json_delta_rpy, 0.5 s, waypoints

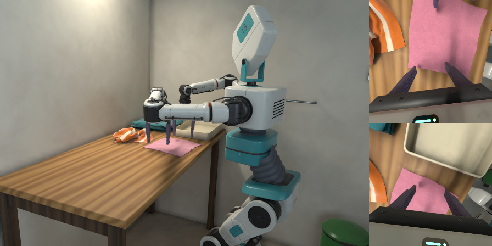R 488 -69 851, 0 4 -100, -93 -38 -1, 95. L 507 135 850, 3 -8 -100, -93 -37 0, 95. Base. Camera -400 1242 1290, 54 -81 -23, -82 -56 4

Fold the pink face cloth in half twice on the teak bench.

{"right": {"position": {"x": -45.4, "y": 17.0, "z": 8.0}, "rotation": {"roll": -0.5, "pitch": -0.6, "yaw": 18.5}, "grip": 0.64}, "left": {"position": {"x": 27.7, "y": -15.8, "z": 7.4}, "rotation": {"roll": -0.9, "pitch": 1.9, "yaw": 18.4}, "grip": 0.63}}
